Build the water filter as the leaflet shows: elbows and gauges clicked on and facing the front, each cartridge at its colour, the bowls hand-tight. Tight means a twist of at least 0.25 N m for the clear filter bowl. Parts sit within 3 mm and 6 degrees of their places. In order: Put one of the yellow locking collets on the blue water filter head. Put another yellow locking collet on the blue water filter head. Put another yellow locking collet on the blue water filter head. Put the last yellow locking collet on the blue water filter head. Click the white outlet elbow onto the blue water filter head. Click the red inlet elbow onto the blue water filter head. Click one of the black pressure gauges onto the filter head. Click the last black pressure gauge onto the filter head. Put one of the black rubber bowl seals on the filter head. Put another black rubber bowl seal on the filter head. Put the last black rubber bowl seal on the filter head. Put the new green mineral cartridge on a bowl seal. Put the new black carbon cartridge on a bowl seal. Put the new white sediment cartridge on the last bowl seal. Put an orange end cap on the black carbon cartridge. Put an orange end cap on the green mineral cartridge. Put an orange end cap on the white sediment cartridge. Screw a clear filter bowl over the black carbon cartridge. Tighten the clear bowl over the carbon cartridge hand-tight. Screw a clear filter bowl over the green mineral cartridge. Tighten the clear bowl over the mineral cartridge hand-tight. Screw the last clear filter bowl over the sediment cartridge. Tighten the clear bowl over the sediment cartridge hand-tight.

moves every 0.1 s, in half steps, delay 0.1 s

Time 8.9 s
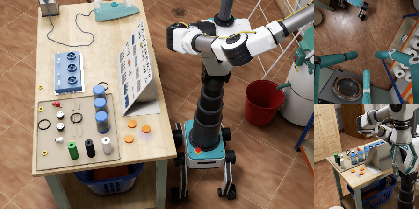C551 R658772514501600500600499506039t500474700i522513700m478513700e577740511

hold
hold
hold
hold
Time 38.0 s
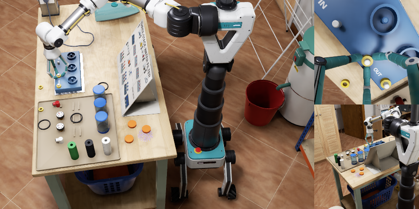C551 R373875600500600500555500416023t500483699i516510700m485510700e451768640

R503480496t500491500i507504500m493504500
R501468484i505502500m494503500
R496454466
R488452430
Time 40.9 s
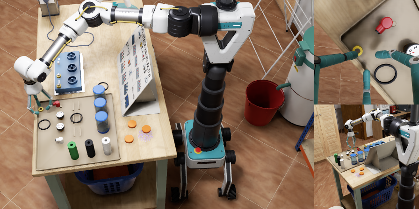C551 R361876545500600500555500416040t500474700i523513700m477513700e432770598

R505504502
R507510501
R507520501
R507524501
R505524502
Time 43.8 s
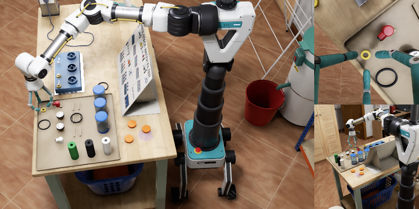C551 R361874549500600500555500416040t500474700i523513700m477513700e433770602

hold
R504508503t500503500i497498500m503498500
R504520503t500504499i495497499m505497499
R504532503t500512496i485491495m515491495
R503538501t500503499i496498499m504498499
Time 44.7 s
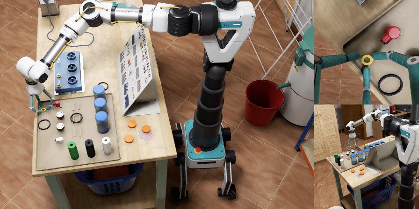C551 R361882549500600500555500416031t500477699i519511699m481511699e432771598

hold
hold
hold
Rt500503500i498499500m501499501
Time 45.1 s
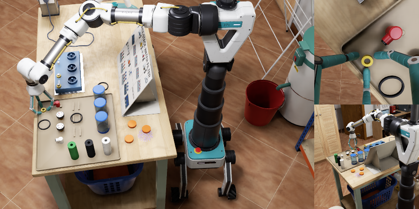C551 R361883549500600500555500416033t500477700i520511699m480511699e432772597

Rt500505500i496498500m503498501
Rt500506500m504498500
Rt500505500i496498500m505498500
Rt500505500i496498500m505498500
Rt500505500i496497500m504498500
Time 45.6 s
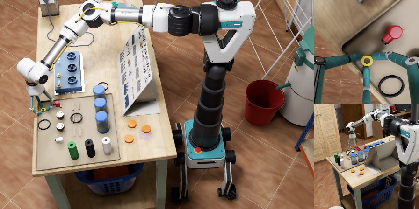C551 R360883549500600500555500416024t500483700i516510699m483510699e432772597

Rt500501500i500499500m501499500
Rt500504498i494496498m506496498
Rt500508497i489493496m512493496
R506502503i489494496m511494496
R506500503
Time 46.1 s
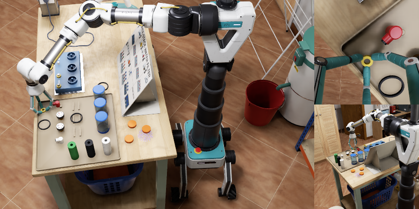C551 R361883549500600500555500416019t500485699i514508699m485508699e432772597

R506496503
R506490503
R506480503
R506468503
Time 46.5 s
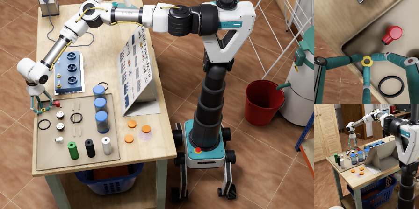C551 R361883549500600500555500416019t500485699i514508699m486508699e432772597

R508452516
R510444536
R513438577
R518440611e529492593
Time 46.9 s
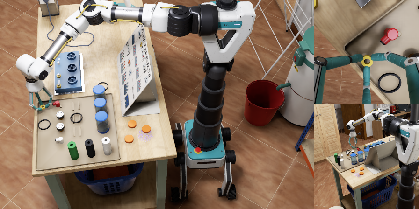C551 R361877551500600500555500416019t500485699i514508699m486508699e433770602

R519444644
R522450662
R523458673
R523464676
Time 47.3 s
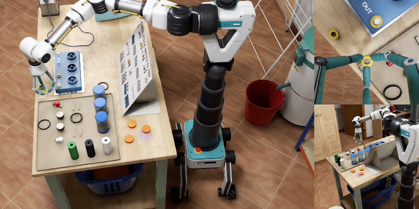C551 R363868571500600500555500416019t500485699i514508699m486508699e439767620

R523470678e553492587
R523476676e553500578
R521486665
R519496648
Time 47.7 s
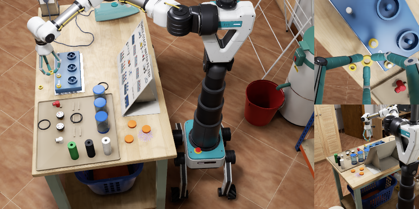C551 R367864600500600500555500416018t500485699i514508699m486508699e449765637

R517510613
R512522579
R507526544
R503522519
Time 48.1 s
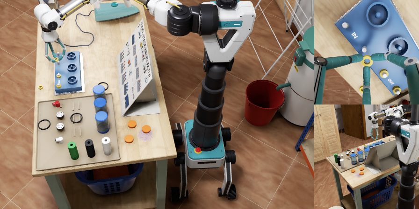C551 R369864620500600500555500416018t500485699i514508699m486508699e456765646

R503514505
R504508498
hold
R504500498
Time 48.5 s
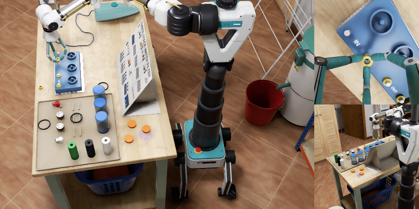C551 R369868623500600500555500416018t500485699i514508699m486508699e456767646

hold
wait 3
R502496495
hold
hold
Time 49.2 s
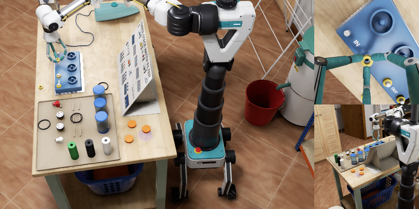C551 R369868623500600500555500416018t500485699i514508699m486508699e456767646

hold
hold
R504500495
R504502495
R504506495
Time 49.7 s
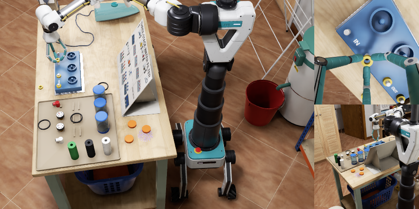C551 R369868623500600500555500416018t500485699i514508699m486508699e456767646

R503508496
R504512498
R504516498
R504522498
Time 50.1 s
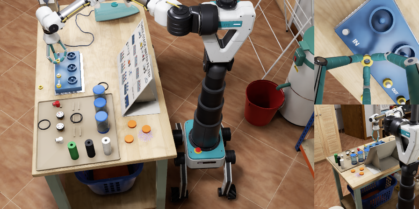C551 R369870622500600500555500416018t500485699i514508699m486508699e456768645

R503524496
R504522498
R504518498
hold
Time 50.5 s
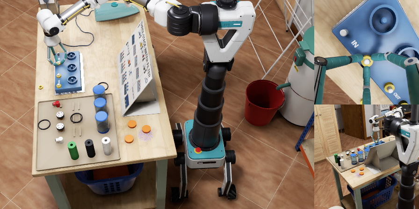C551 R369874622500600500555500416018t500485699i514508699m486508699e455770645

hold
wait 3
Rt500504499i495497499m505498499
R504498498t500501500i500500501m500500501
R504496498t500499500i501501500m499500500
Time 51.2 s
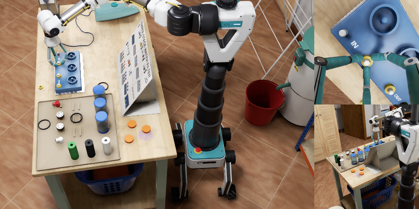C551 R369875622500600500555500416019t500485699i514509699m486508699e455770644

R504496498t500498500i501501500m499501500
R504494498t500498499i502501499m498501499
R504492498t500497500i502501500m497502500
R504488498t500491500i507504500m493504500
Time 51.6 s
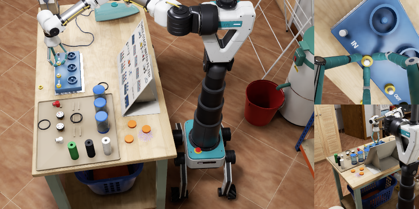C551 R369875622500600500555500416024t500483699i516510699m484510699e455770645

R503482496
R495470487t500494500
R487458471
R470458439
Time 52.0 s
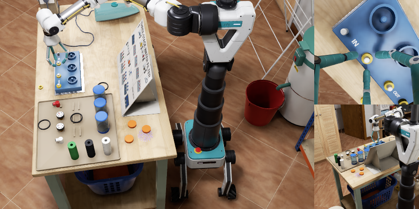C551 R369872622500600500555500416039t500474699i523513699m477513699e455769645

R452466410
R438480381
R429494366
R432506366
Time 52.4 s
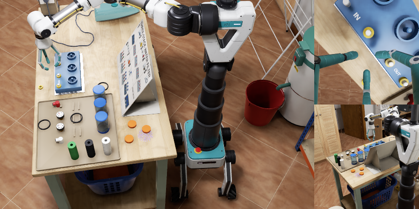C551 R360868608500600500555500416040t500474699i523514699m477513699e448768636

R440518382
R457528414
R472532442
R489528470
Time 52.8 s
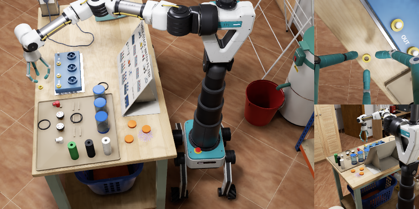C551 R350871590501600500555500416040t500474699i523514699m477513699e438772617

R500520487
R504510495
hold
hold
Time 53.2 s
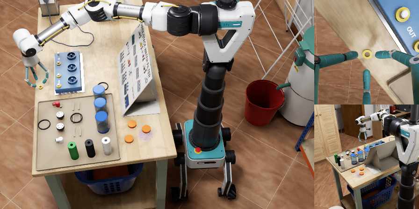C551 R349875588500600500555500416040t500474699i523514699m477513699e436774612

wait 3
R509498500
R510498502
hold
R510498502
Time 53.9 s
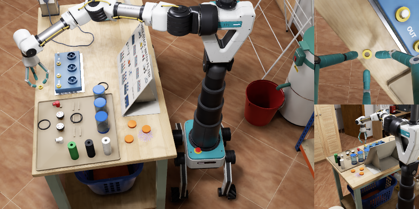C551 R349875588500600500555500416040t500474699i523514699m477513699e436775612

hold
hold
hold
R507508501
R507520501
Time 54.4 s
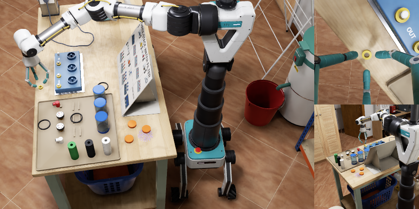C551 R349875588500600500555500416040t500474699i523514699m477513699e436774612

R509532500
R508538498
R508536498
R509530500
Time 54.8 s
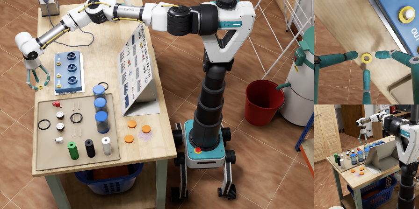C551 R349881588500600500555500416040t500474699i523514699m477513699e436776611

R509520500
hold
R507502501
hold
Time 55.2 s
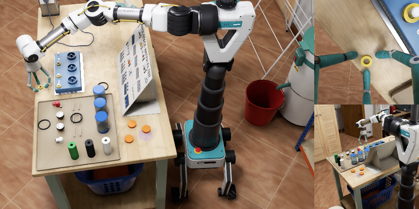C551 R350884588500600500555500416040t500474699i523513699m477513699e436779609

hold
hold
Rt500504500i496497500m503498500
hold
Rt500504500
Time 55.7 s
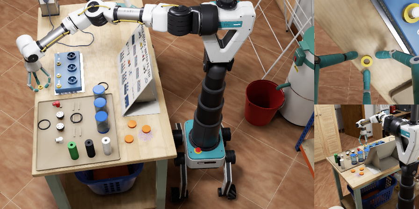C551 R349884588500600500555500416039t500474699i523514699m477513699e436779609

Rt500504500i496498500m503498500
Rt500504500i497498500m503498500
Rt500504500i497498500m503498500
Rt500504500i497498500m503498500
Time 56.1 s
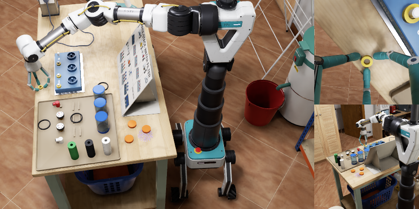C551 R349884588500600500555500416029t500480699i518511699m481511699e436779609

Rt500504500i497498500m503498500
Rt500504500i497498500m503498500
Rt500504500i497498500m503498500
Rt500505500i497498500m503498500
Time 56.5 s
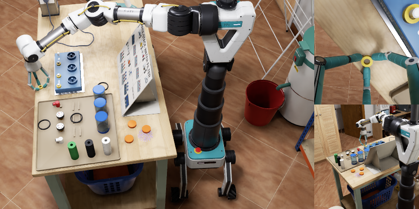C551 R349884588500600500555500416022t500484699i515509699m484510699e436779609

Rt500502499i497498499m503498499
Rt500506498i492495497m508495497
Rt500507497i490494496m510494496
R508498498
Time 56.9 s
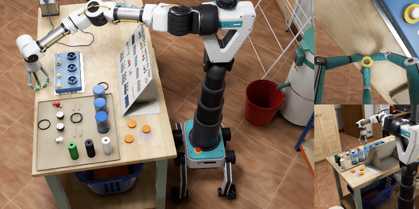C551 R349884588500600500555500416020t500485699i514508699m485509699e436779609

R510492497
R508484498
R509474500
R511460508500498500500
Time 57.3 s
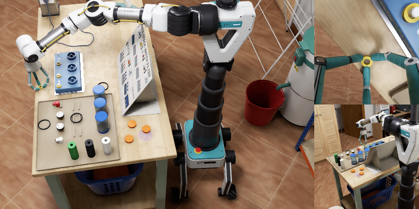C551 R349884588500600500555500416019t500485699i514508699m485509699e436778609

R514446518500496500500
R521436543500490500500
R530432575500484500500
R540434610500476500500
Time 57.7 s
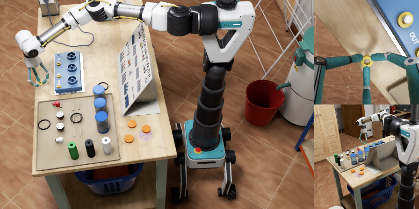C551 R350877590500600500556500417019t500485699i514508699m485509699e437775615

R549438635500472500500
R551446649500468500500
R553454657500466500500
R552464654499466498500
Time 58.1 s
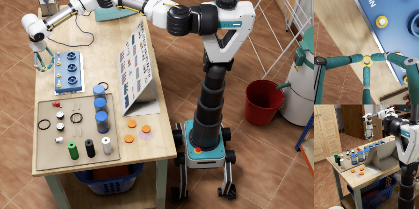C551 R357867610500600500568501426019t500485699i514508699m485509699e445769632

R548476642499468498500
R541494616499474498500
R531512585500480500500
R521524552
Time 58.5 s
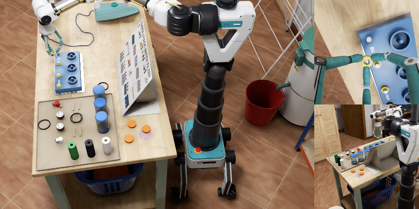C551 R364863633500600500580500440019t500485699i514508699m485509699e455767644

R511524526
R506518508
R504510503
R504506498
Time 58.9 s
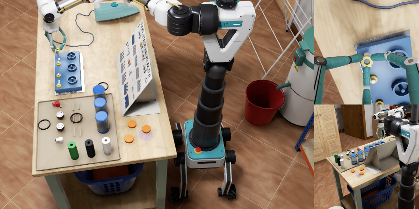C551 R366867640500600499583500444019t500485699i514508699m485509699e457769647

hold
hold
hold
hold
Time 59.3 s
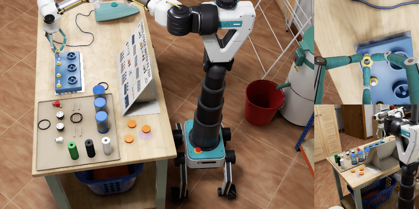C551 R366868640500600500583500444019t500485699i514508699m485509699e457770647

hold
R504496498m510496497
R503496496
hold
hold
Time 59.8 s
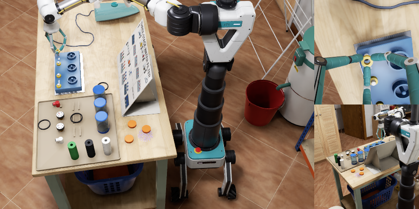C551 R366868640500600500583500444019t500485699i514508699m486509699e457769647

R501498497
R501500497503500501500
R501506497
R503508496
R503512496
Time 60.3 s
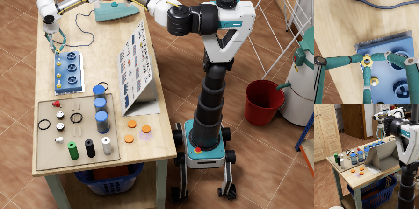C551 R366869640500600501583500444019t500485699i514508699m486509699e456770646

R504516498
R504520498
R504524498m509494497
R504522498
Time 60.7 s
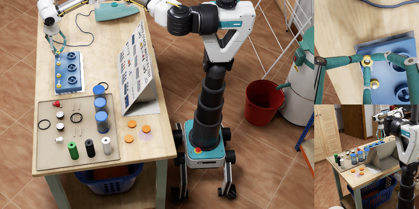C551 R366872640500600501583500444019t500485699i514508699m486509699e456771646

R504518498
hold
hold
hold
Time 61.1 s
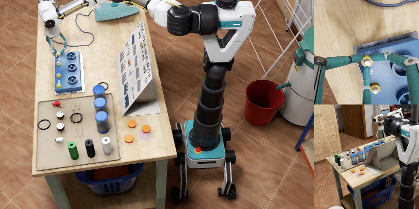C551 R366875640500600501583500443019t500485699i514508699m485509699e455773645

Rt500505499i493496498m507496498
R504496498t500502499i498499499m502499499
Rt500499500i501500500m499500500
R504494498t500499500i501501500m499501500
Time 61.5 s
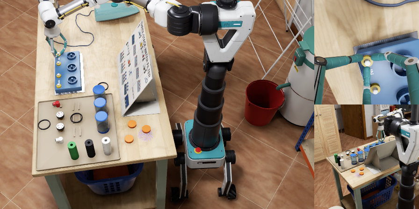C551 R366875640500600501583501444020t500485699i514509699m485509699e455773645

Rt500498500i501501500m499501500
R504492498t500497500i502501500m498501500
R505486497t500493500i505502500m495502500
R504480495t500491500i507504500m493504500
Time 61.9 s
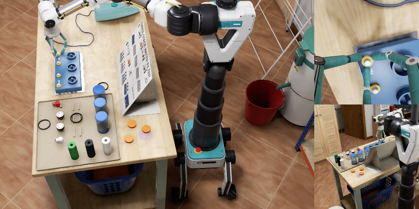C551 R366875640500600501583501444025t500482699i517510699m483510699e455773645

R507468483t500493500m495503500
R510458463500498500500t500496500i504502500
R516452428t500498501m499500501
R522452396
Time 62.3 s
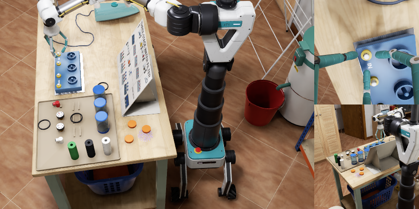C551 R366870637500600501583501444041t500473699i523513699m477514699e456771646

R528458363500496500500
R532466345
R534474333499496498500
R536480327497496499500
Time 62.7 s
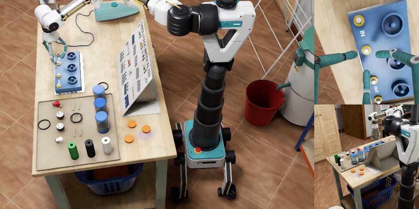C551 R370864616500600501584501445042t500472700i524514699m476514700e456765646

R535482326497496499500
R535486326497496499500e456502442
R536488327e451506433
R535492326500496500500e449514425
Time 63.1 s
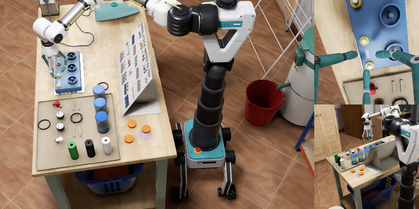C551 R375862589500600500585500447042t500472700i524514699m476514700e451762640

R536494327500496500500
R535494326500496500500
R535496326498496501500
R535498326498496501500e449512391
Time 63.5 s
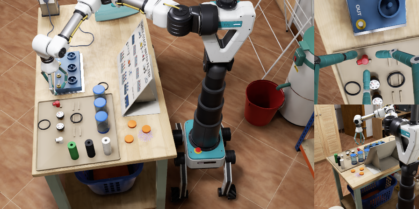C551 R380861561500600501586500449042t500472700i524514699m476514700e443763628

R535502326497496499500e452520383
R536504327499496498500e455520372
R536510327500496500500e460518365
R536516332500496500500e468516358
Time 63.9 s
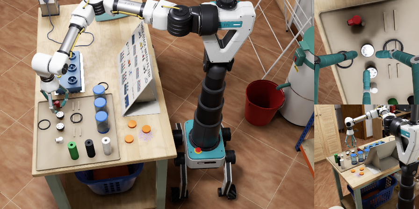C551 R385862533500600500587500451042t500472700i524514699m476514700e435765611

R533524345
R529532367498496501500
R523538402
R516540435
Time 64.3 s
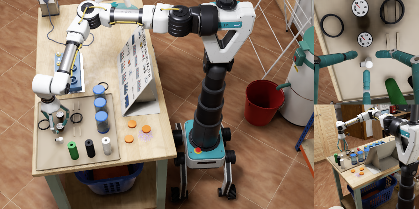C551 R389866509500600500588500453042t500472700i524514699m476514700e431767590

R510532468
R505524488
R504512498
hold
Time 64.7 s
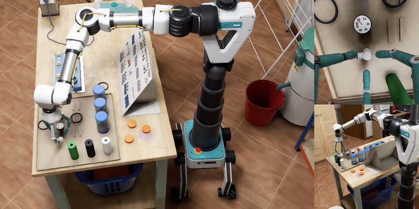C551 R390872502500600500588500453042t500472700i524514699m476514700e431768582

R504498503500500500500
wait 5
R501496506
hold
hold
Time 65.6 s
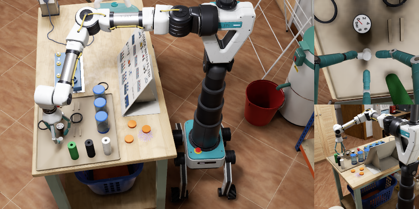C551 R390872502500600500588500453042t500472700i524514699m476514700e431768581

R503496505
hold
hold
hold
R504510503
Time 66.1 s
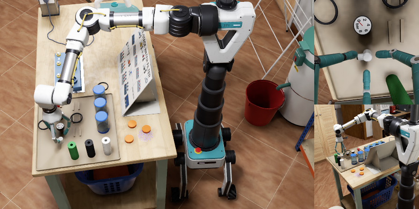C551 R390872503500600500588500453042t500472700i524514699m476514700e431768582

R504522503
R504534503
R502540504
R502536504
